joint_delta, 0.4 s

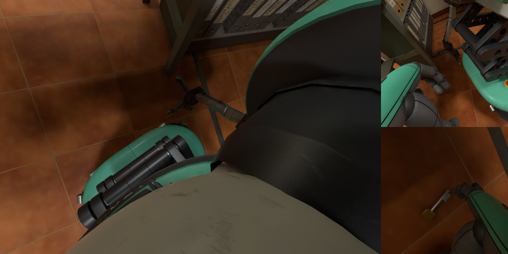R joints 10 20 -11 57 30 -42 81, 243 -295 102, -9 65 -76, -5 -76 -65, 96, tips 15 -36 106, 21 130 107, 5 131 108, -12 131 104, -31 124 85. L joints 84 119 -59 144 138 -70 -72, 309 260 683, -18 0 -98, 2 100 0, 49, tips 15 -15 124, 24 -79 125, 7 -79 125, -10 -40 66, -21 -39 59. Torso joints 5. Base. Head -40 62. Camera 246 -41 949, -14 -30 -94, -55 -77 33

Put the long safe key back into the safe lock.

R522508504451539517453500t500500500i500500500m500501499r500500500l500501499 Lt500499500i500500500m500500500r500499499l500500500 B500500500 E499500
